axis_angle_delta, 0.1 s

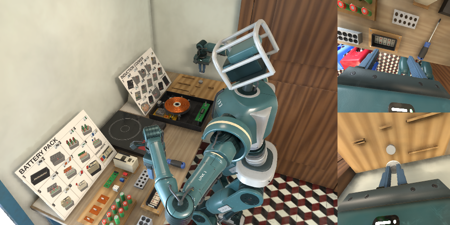R 427 -659 895, 0 -14 -99, 100 1 0, 16. L 312 312 970, 0 -1 -100, 1 -100 1, 80. Base. Camera -57 912 1856, 34 -69 -64, -91 -41 -4

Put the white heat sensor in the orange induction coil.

right position: 0.3 4.1 1.2; rotation: 0.98 0.17 -0.03 1.0; gripper: 0.0
